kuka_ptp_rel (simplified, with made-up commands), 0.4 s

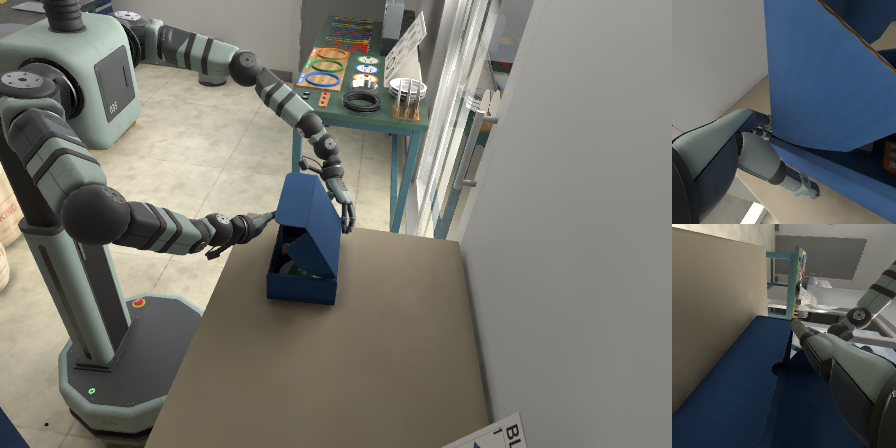R joints 79 48 53 107 -19 13 -156, 512 -102 897, 71 9 -70, 4 98 18, 26, tips 47 87 63, 22 121 81, 3 130 84, -15 122 82. L joints 82 9 52 44 7 -28 -50, 630 9 888, -24 -37 -90, -84 55 -1, 81, tips 12 10 103, 18 -88 104, 3 -90 106, -10 -90 102. Torso joints 818. Base. Camera 633 -925 1628, 1 78 -62, 99 6 9

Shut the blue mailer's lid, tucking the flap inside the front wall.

R: PTP_REL {A1 5.70, A2 4.55, A3 -0.42, A4 10.07, A5 7.89, A6 3.37, A7 9.62}
R: GRIP(25.3)
L: PTP_REL {A1 0.07, A2 0.09, A3 0.01, A4 0.23, A5 0.00, A6 0.13, A7 0.00}
